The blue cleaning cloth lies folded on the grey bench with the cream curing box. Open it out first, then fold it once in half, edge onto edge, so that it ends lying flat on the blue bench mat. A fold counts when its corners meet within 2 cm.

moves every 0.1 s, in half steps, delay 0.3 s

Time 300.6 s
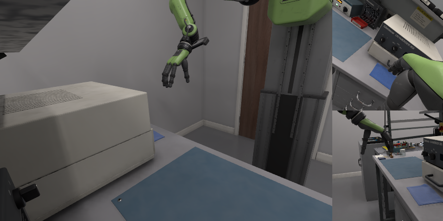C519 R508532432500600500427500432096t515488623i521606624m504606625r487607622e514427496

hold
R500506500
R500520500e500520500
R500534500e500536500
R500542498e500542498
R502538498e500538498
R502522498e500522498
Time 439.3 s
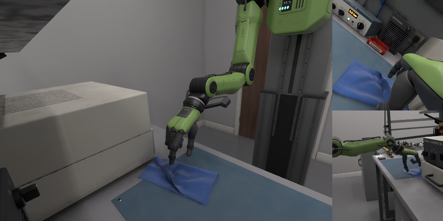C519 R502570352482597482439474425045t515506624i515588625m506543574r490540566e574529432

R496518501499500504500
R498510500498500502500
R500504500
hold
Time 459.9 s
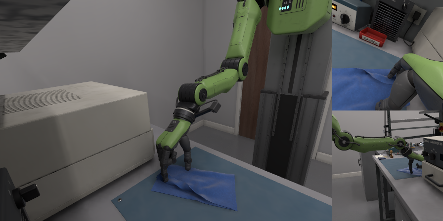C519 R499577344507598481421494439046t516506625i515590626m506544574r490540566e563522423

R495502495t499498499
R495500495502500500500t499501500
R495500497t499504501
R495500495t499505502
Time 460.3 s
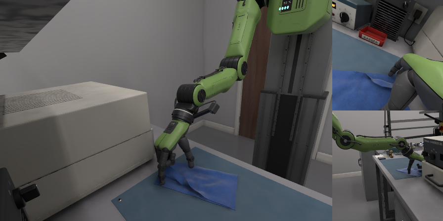C519 R498578344508598482421496439063t515491622i515594626m506544574r490540566e561521422

R493500495t500506502
R493500495500500500500t500506501
R495502497t500506501
R495502497t500505501
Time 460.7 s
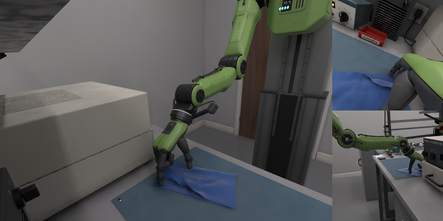C519 R497578343509598483421496439060t514493623i515594626m506544574r490540566e560520421

R495502495500500500500t500505501
R493502495t500504500
R493502495
R495504497
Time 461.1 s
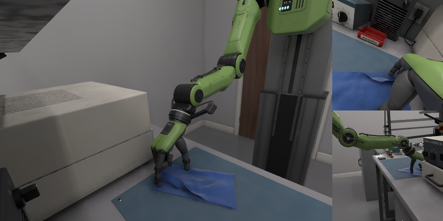C519 R496578342509598483421497439055t515499624i515594626m506544574r490540566e558518420

R495502497
R495502497502500500500
R493502495
R493502495
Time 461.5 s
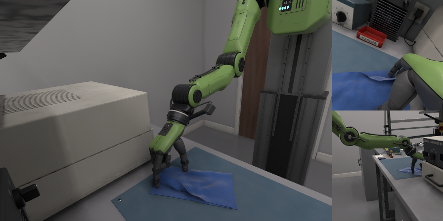C519 R495578341509598483421497439054t515500624i515594626m506544574r490540566e557517419

R495502497
R497500497
R497496497t499501501
R497488497
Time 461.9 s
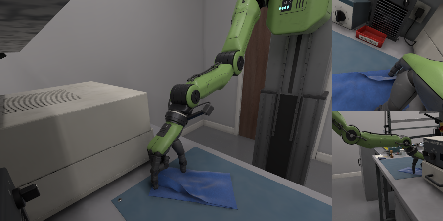C519 R494578340510598484421498439053t515501624i515594626m506544574r490540566e555515418

R499468496t499500500
R503450495498498500500t500499500
R505436495
R507438494
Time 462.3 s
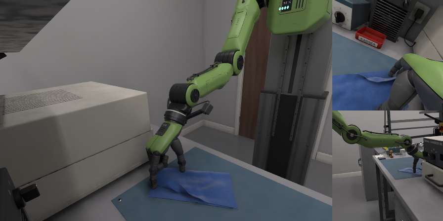C519 R493576340510598484421498439052t514501625i515594626m506544574r490540566e555515417

R505460497t501499500
R503486497
hold
R502498498500500500500
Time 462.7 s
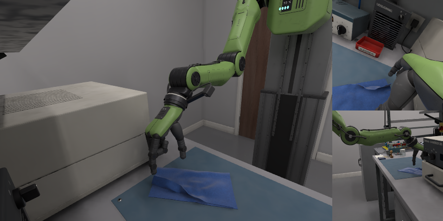C519 R494564339510598483421497438054t514500625i515594626m506544574r490540566e557516418

hold
R500500500
hold
hold
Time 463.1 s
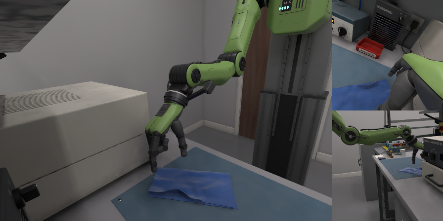C519 R495564339510598483422497438054t515500625i515594626m506544574r490540566e557516418

R508504498505490505500t500506500i500493500
R515510495510478510500t500510500i500489500
R519514494513474512500t500510500i500489500
R515514495511474512500t500509500i500489500
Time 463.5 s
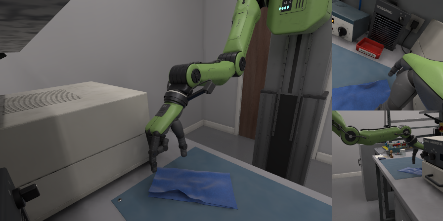C519 R495564339510598484422497438054t515500625i515593626m506544574r490540566e557516418

R514514497511474514500t500509500i500488500
R516514498511474514500t500509500i500488500
R516514497509472514500t500509500i500488500
R516516497510472516500t500510500i500494500
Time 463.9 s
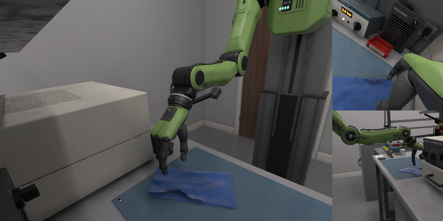C519 R497566338504600492433497426037t515511625i515581626m506544574r490540566e558516416

R516518497510472518500
R514520497510472516500t500504499i500493499
R510520498507478515500t500503500i500498500
R508520498505484511500t500505499i500495499
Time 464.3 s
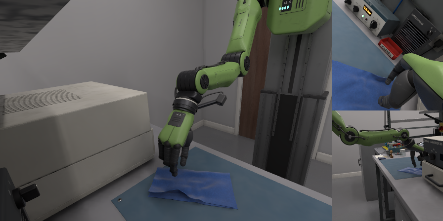C519 R500570338493600500451496413017t515524625i515567626m506544574r490540566e560516416

R506520501501492506500t500503500i500502500
R504518499
R500516500
R500514500500500500500
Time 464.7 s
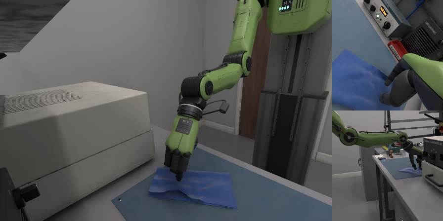C519 R502573338484599503464497407011t515528625i515563625m506544574r490540566e562517416

R500512500
R500510500
hold
hold
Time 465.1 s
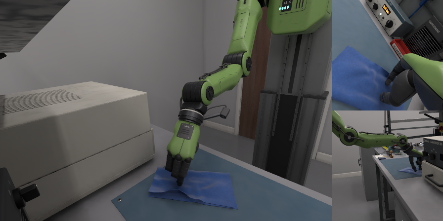C519 R502577338483598503465496407010t515529624i515564625m506544574r490540566e562517416

R500504500t500495500i500504500
R500504498502500500500t500485500i500513500
R499502496502500498500t500475499i500519500
R499502494t500475499
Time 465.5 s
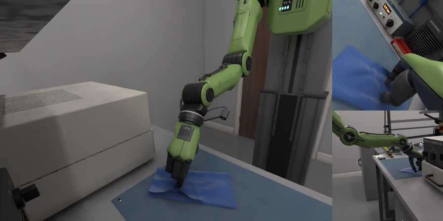C519 R502578338483598503465496407010t515529624i515564625m506544574r490540566e562517415

R497504495t500481498
R496502493t500489499
R498502492502500498500t501496500i500498500
R498500492t501510502i500492500m500500499r500500499
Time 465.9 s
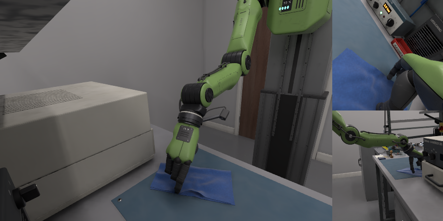C519 R502578337484599504465498407043t515505624i515583625m506544574r490540566e561516414

R498500492t501506501i499500500m500500501r500500501
R499502494t500507501
R499502494t500505500i500505500m500500501r500500501
R498502492t500503501i500496500
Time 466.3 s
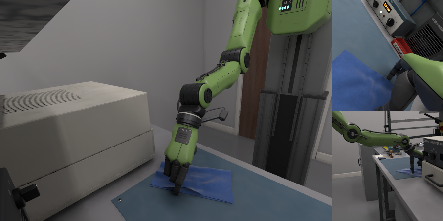C519 R501578336485599504464499407044t515503624i515579625m506544574r490540565e559513413

R498502492500500498500t501508500i501489499m500500498r500500498
R498502492t501502500i500499500m500500499r500500499
R501502494t501509500i500497500m500500499r500500499
R501502494t501511499i500494499m500500497r500500497
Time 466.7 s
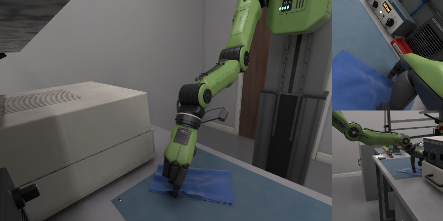C519 R500578335485599505465499407041t514506624i515580625m506544575r490540567e557512411

R499496494t501508500i500494500
R499488496t501505500i500496500m500500497r500500497
R500468498t501503500i500498500m500500497r500501497
R502456502t500497500i500507500m500499503r500500504
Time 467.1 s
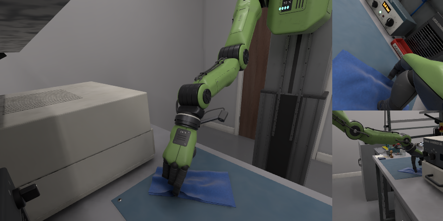C519 R500578334486599505464499407028t514515624i515573625m506544572r490540564e556510410

R500464502t500492500i500513500
Rm500500505
Rm500501502
Rt500498500
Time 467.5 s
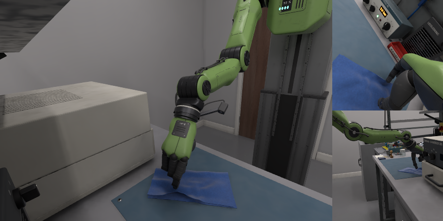C519 R500571333486599504465499406027t515517624i515575625m506543571r490540564e558512411

Rt500504500i500495500
R500506502t500507500r500500499
R501512504500498502500t500504500i500497500r499500500
R501518506t500504500i500496500
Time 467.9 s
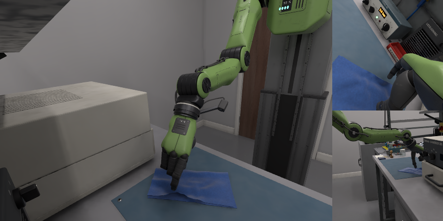C519 R500571333486599504465499406039t515510624i515584625m506544574r490540566e558512411

R501518506500498502500t501508499i501491499m500500497r500500498
R501518506t500502500i500497500m500500499r501500500
R501514504500498502500t500497500i499503500m500500501
R500512502r500500501
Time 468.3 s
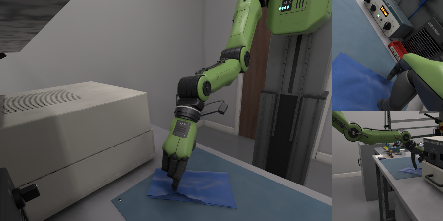C519 R500574334485599505465499406029t515517624i515578625m506544574r489540566e558512412

R500512500m500500501
R498512498
R498510500
R500506500500500500500
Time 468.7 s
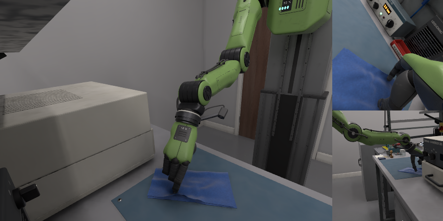C519 R500577335484599505466499406030t515516624i515578625m506544574r490540566e558513412

R502504500
R508504498500500498500
R513504495499502496500t500499501
R521504493499504494500t501499501i501500501
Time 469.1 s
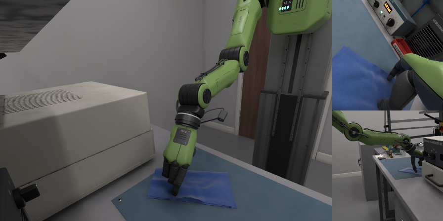C519 R500578335483599505466499406031t515515624i515578625m506544574r490540566e557512412

R523502493496504493500
R525504492496504493500
R523504493499502494500t502500500
R517504494499502496500t503500500
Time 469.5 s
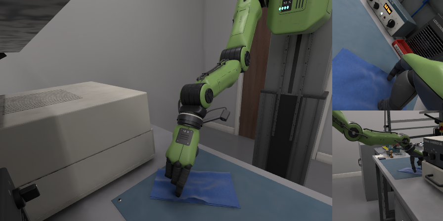C519 R503578334486599504465499406032t513514625i515579625m506544574r490540566e558512411

R511504495499502496500
R508498498
R504490501t502501500
R502472502t501501500
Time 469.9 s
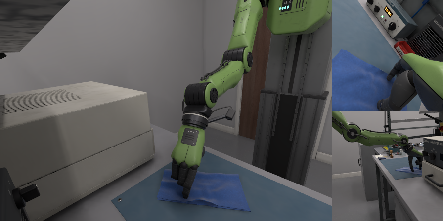C519 R506578333490599503463499407032t515514625i515579626m506544574r490540566e560513411

R502454502498500500500t499501500
R502464502
hold
hold
